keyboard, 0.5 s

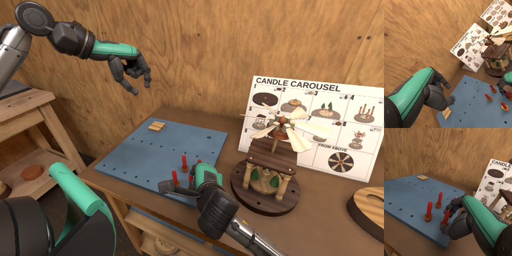R -21 443 332, -35 87 35, 27 -26 93, 26, tips 15 27 124, 24 67 125, 6 67 126, -10 40 66, -22 39 60. L -143 174 436, 20 97 16, -76 26 -59, 10, tips 15 -29 124, 15 -65 125, 7 -43 74, -10 -40 66, -22 -39 59. Base. Head 36 32. Camera 509, -3 58 81, 100 5 0

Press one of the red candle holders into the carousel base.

R> f2 w1 x17 thumb 0 8 0 index 0 -8 0 middle 0 -12 0
